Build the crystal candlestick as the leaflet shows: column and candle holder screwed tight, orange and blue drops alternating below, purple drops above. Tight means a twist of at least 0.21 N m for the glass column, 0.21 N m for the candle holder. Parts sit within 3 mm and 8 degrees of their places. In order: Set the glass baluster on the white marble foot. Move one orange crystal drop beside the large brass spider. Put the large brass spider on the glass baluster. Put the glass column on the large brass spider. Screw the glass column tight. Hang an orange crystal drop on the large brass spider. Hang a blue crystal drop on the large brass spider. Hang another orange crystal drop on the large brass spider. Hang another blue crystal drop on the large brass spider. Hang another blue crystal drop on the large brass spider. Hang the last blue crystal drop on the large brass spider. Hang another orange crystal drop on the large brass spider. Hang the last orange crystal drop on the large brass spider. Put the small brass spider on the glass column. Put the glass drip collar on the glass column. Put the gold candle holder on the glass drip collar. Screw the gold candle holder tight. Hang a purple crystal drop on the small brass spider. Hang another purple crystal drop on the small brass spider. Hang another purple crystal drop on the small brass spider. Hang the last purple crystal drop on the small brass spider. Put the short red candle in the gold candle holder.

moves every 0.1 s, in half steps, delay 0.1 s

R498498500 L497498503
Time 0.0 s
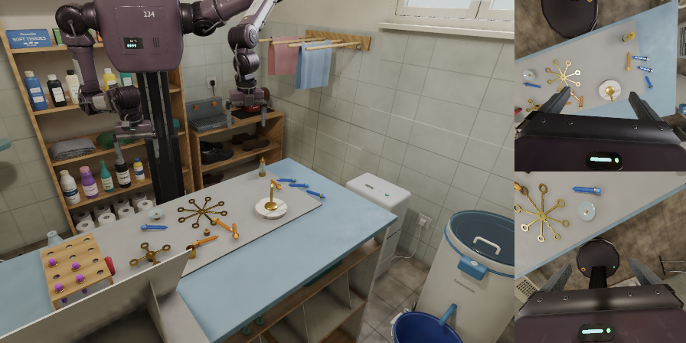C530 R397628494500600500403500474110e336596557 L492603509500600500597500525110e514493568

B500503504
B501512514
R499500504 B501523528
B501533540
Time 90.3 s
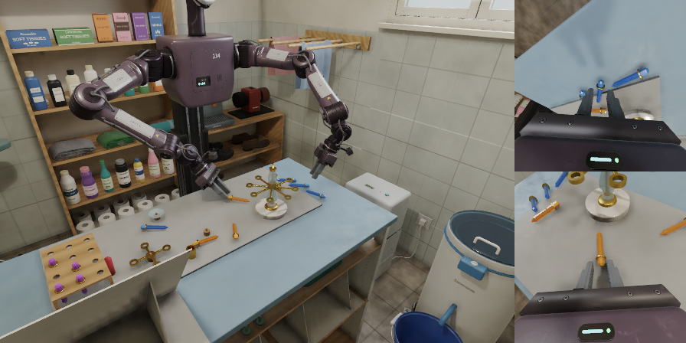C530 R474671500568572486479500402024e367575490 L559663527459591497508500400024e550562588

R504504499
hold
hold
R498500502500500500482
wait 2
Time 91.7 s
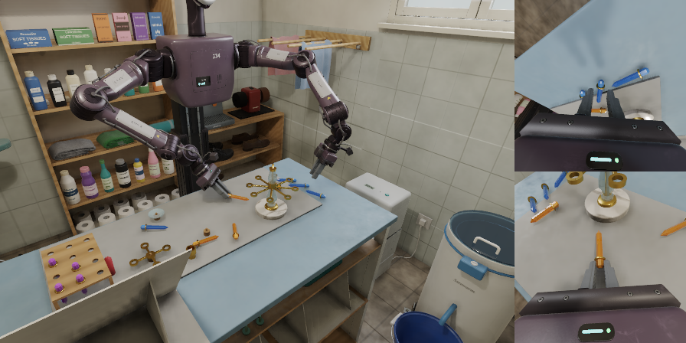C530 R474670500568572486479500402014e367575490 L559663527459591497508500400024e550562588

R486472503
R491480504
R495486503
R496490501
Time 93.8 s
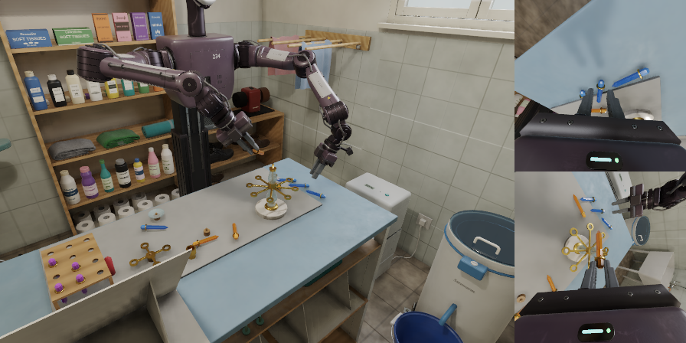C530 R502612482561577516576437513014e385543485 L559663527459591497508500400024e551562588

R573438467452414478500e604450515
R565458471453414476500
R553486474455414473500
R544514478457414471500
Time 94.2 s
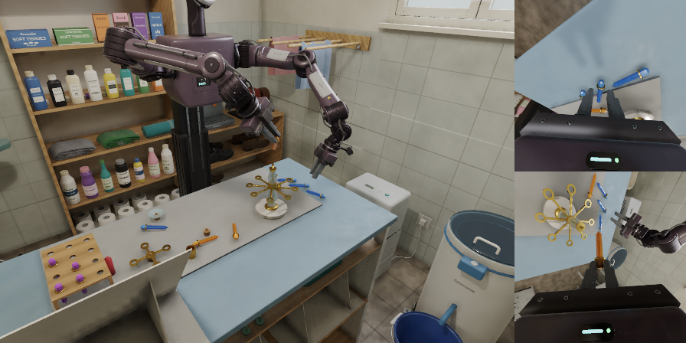C530 R518598474557577528536446576014e406533488 L559663527459591497508500400024e551562589

R533544482458414468500
R524568488460416466500
R515584495463422465500
R508588500470432468500
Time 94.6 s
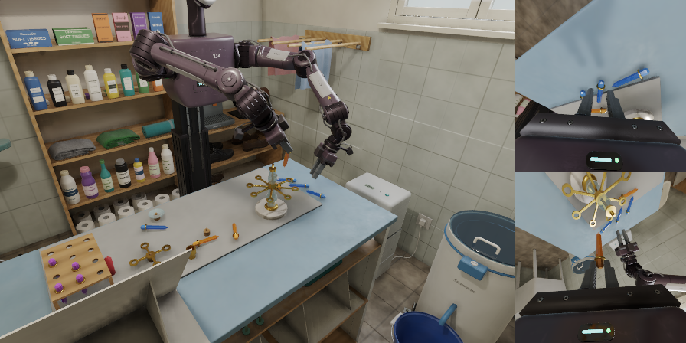C530 R527607469552576540468474591014e423537490 L559663527459591497508500400024e551562589

R502570502478450474500
R500544502486470483500
R496522501492486492500
R494510501497496497500
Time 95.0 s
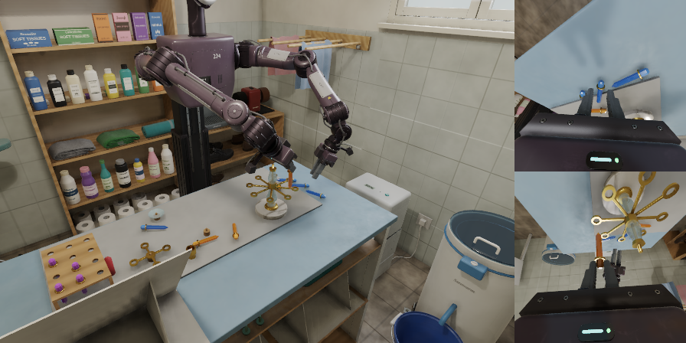C530 R529623468549574546432499573014e431548491 L559663527459591497508500400024e551562589

R496504501
hold
R497498503
hold
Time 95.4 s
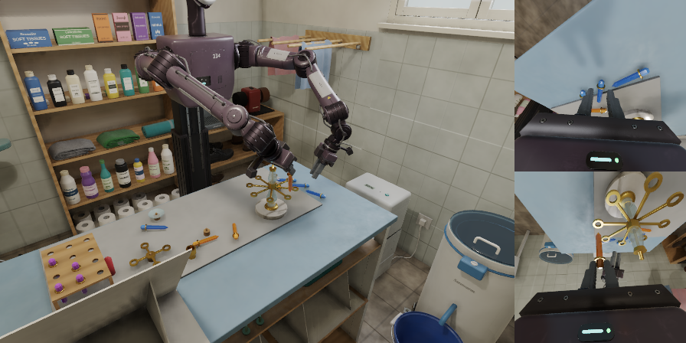C530 R529625468549574547430501572014e432550491 L559663527459591497508500400024e551562589

R497498503500498500500
R497502503497498503500
R494508501495500503500
R496516501495500503500
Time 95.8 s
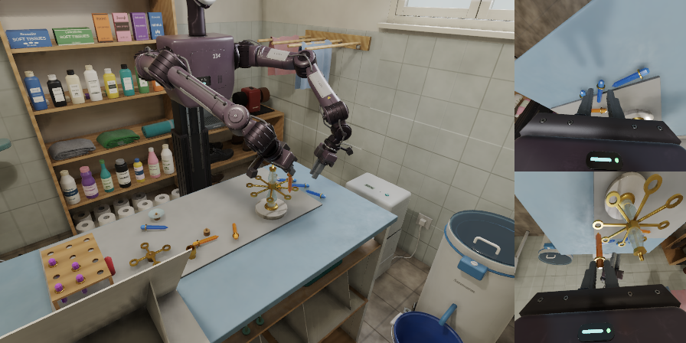C530 R529625468547575546430501571014e432550492 L559663527459591497508500400024e551562589

R496524501495500503500
R497530503
R497536503
R495552503
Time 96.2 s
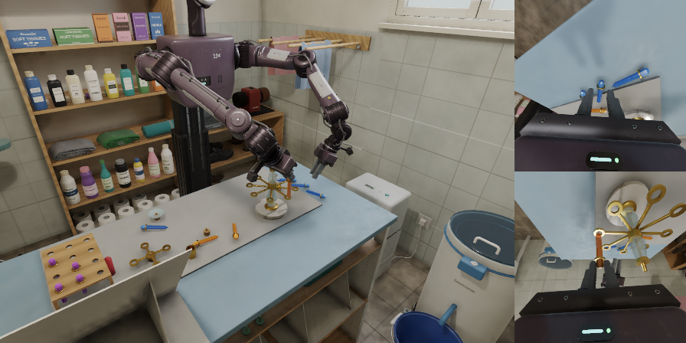C530 R528632468546577544430502571014e434551492 L559663527459591497508500400024e551562589

R494560501
R496552501
R498534500
R498518502
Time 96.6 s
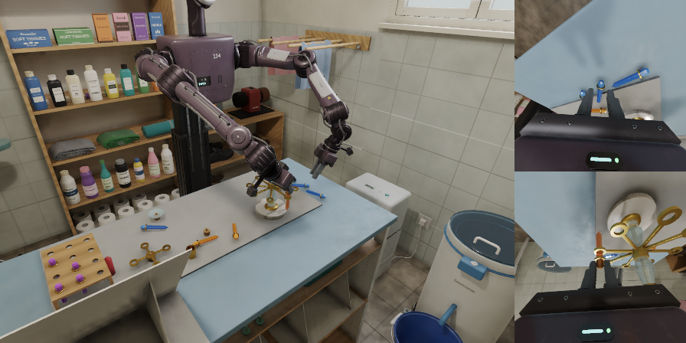C530 R528644468546577544430501571014e436560493 L559663527459591497508500400024e551562589

R497508503498502498514
R497504503498502498511
hold
R497498503
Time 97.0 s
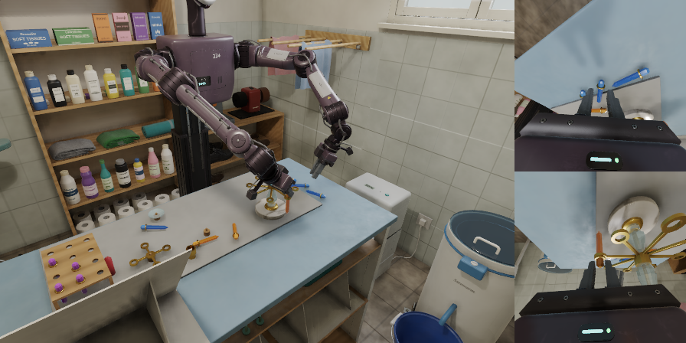C530 R528646468546577543430502571025e437563494 L559663527459591497508500400024e551562589

hold
hold
hold
hold
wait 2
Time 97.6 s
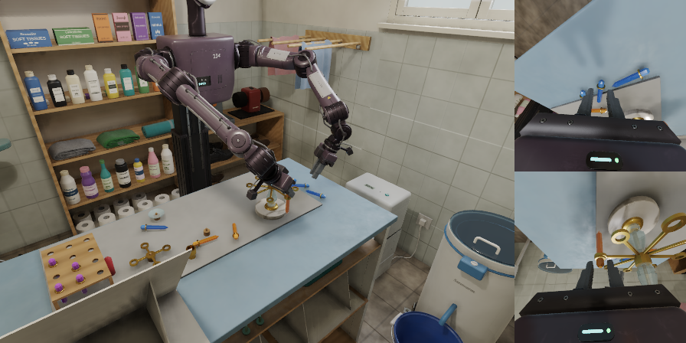C530 R528646468546577543430502571025e437562494 L559663527459591497508500400024e551562589

hold
R493496504
hold
hold
hold
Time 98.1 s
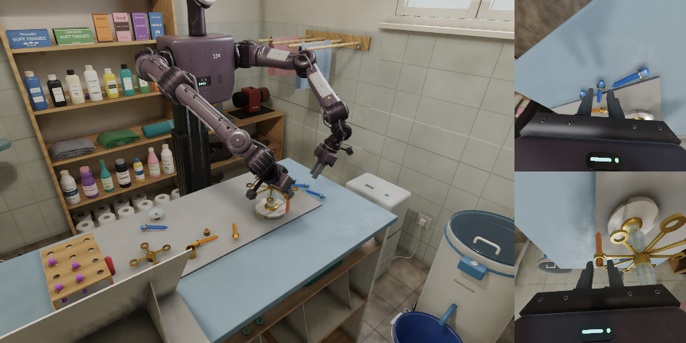C530 R528646468546577543430502572025e436562493 L559663527459591497508500400024e551562589

L492510502
L489524498
L485538497
L483546498500502500500
